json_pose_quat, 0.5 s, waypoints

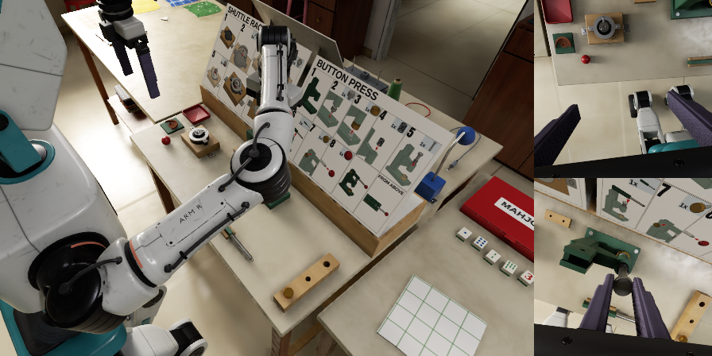R 561 -82 241, 1 0 -100, 16 -99 0, 27. L 379 225 343, 0 0 -100, 0 -100 0, 128. Base. Camera 107 -556 833, 44 49 -75, 74 -67 0
{"right": {"position": [0.561, -0.082, 0.241], "rotation": [0.001, 0.997, 0.081, 0.003], "gripper": 0.027}, "left": {"position": [0.379, 0.225, 0.343], "rotation": [0.000, 1.000, 0.001, 0.000], "gripper": 0.128}, "base": [0.000, 0.000, 0.000]}

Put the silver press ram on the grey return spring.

{"right": {"position": [0.562, -0.082, 0.236], "rotation": [0.001, 0.997, 0.081, 0.002], "gripper": 0.000}}
